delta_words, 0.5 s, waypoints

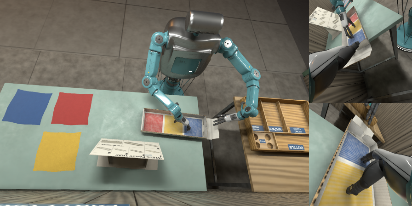R 373 1261 408, -1 100 -7, 90 -2 -44, 96, tips 16 -9 123, 21 105 124, 4 106 125. L 710 1187 431, 17 99 3, 96 -17 22, 27, tips 55 -104 74, 26 -141 100, 4 -151 105. Base. Camera 2076, 11 90 42, 99 -13 0

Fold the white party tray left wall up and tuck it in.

R left 4 down 17 away 4 tipaway 2 tipleft 2t502502500i500500500m502496502 L right 71 down 15 away 5 tipnear 2 ccw 9 tipleft 6 open 1t500500500i500498496m500497496 B500500500
